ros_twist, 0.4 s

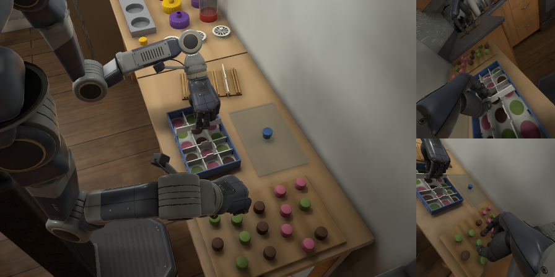R 378 -260 163, 0 0 -100, 92 39 0, 18, tips 15 24 124, 15 70 125, 6 43 74, -10 40 66, -21 39 60. L 415 67 65, -5 -8 -100, -9 99 -8, 1, tips 15 -38 124, 24 -53 126, 7 -54 126, -10 -41 64, -21 -39 57. Base. Camera 249 -578 852, 18 59 -79, 96 -29 0

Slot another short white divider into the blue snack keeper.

right_twist: {linear: {x: 0.000, y: 0.000, z: 0.000}, angular: {x: 0.00, y: 0.00, z: 0.00}}
right_gripper: {position: 0.018}
right_thumb: {thumb_x: 0.000, thumb_y: 0.000, thumb_z: 0.000}
right_index: {index_x: 0.000, index_y: 0.000, index_z: 0.000}
right_middle: {middle_x: 0.000, middle_y: 0.000, middle_z: 0.000}
right_ring: {ring_x: 0.000, ring_y: 0.000, ring_z: 0.000}
right_little: {little_x: 0.000, little_y: 0.000, little_z: 0.000}
left_twist: {linear: {x: 0.006, y: 0.002, z: -0.015}, angular: {x: 0.03, y: -0.07, z: 0.00}}
left_gripper: {position: 0.000}
left_thumb: {thumb_x: 0.000, thumb_y: 0.000, thumb_z: 0.000}
left_index: {index_x: 0.000, index_y: 0.000, index_z: 0.000}
left_middle: {middle_x: 0.000, middle_y: 0.000, middle_z: 0.000}
left_ring: {ring_x: 0.000, ring_y: 0.000, ring_z: 0.000}
left_little: {little_x: 0.000, little_y: 0.000, little_z: 0.000}
cmd_vel: {linear: {x: 0.000, y: 0.000}, angular: {z: 0.000}}
